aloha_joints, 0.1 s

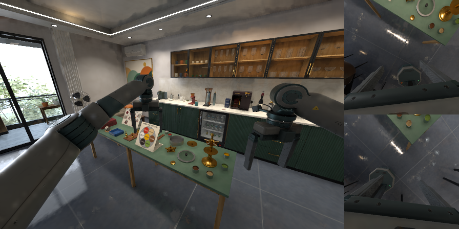R joints 100 65 -68 117 -71 115 -123, 466 -383 511, 0 0 -100, 0 -100 0, 128. L joints 100 8 -67 53 83 -115 45, 733 77 539, 0 0 -100, 0 -100 0, 128. Torso joints 797. Base. Head -5 18. Camera 148 -10 825, 94 -8 -32, -8 -100 0
[1.746, 0.146, -1.169, 0.924, 1.449, -2.014, 0.787, 1.00, 1.743, 1.139, -1.187, 2.044, -1.237, 2.008, -2.148, 1.00, 0.797, 0.000, 0.000, 0.000, -0.080, 0.321]

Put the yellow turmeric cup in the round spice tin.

[1.746, 0.145, -1.170, 0.921, 1.448, -2.014, 0.785, 1.00, 1.743, 1.139, -1.187, 2.042, -1.238, 2.008, -2.149, 1.00, 0.797, 0.031, 0.015, -0.025, -0.080, 0.321]
